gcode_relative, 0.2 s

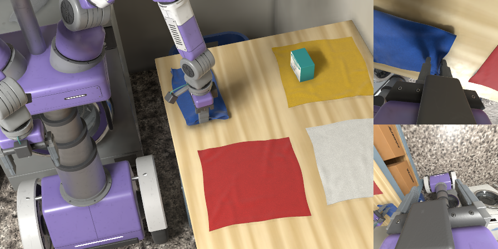R 485 3 1109, 0 0 -100, 0 -100 0, 94. L 250 438 903, -10 -1 -100, 99 9 -10, 26. Camera 1455 299 2232, -66 5 -75, 18 98 -10

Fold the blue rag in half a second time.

T2 G91 G1 X1.2 Y-0.2 Z-3.8 A0.0 B0.0 C0.0 S11.7
